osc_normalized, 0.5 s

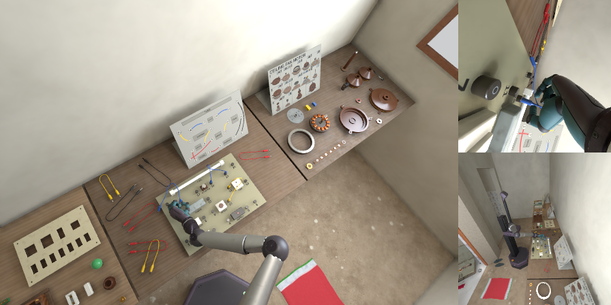R 657 54 60, 83 -33 -45, 36 93 -1, 9, tips 17 30 106, 18 64 108, 7 43 72, -10 40 63, -21 40 57. Base. Camera 355 14 1323, 35 -20 -91, -31 -95 9

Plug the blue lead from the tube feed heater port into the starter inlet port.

[-0.057, 0.024, 0.165, 0.000, 0.000, 0.000, 0.82, 0.000, 0.000, 0.000, 0.000, 0.000, 0.000, 0.000, 0.000, 0.000, 0.000, -0.002, 0.006, -0.002, 0.003, 0.008, 0.000, 0.000, 0.000]
